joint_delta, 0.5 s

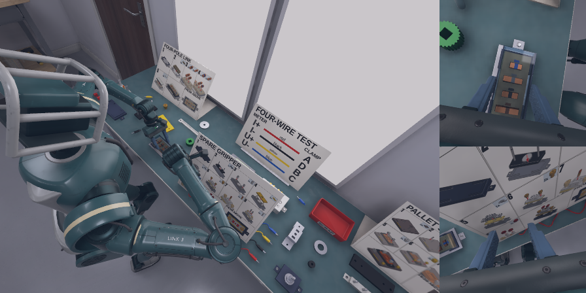R joints 88 40 -81 135 -106 96 89, 363 -106 188, 34 4 -94, 8 -100 -1, 50. L joints 44 74 -67 132 -102 56 -20, 323 190 51, 10 -45 -89, -96 -29 4, 56. Torso joints 320. Base. Camera 191 -473 953, 35 46 -81, 86 -50 9

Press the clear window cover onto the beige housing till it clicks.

L495490495490492501500490
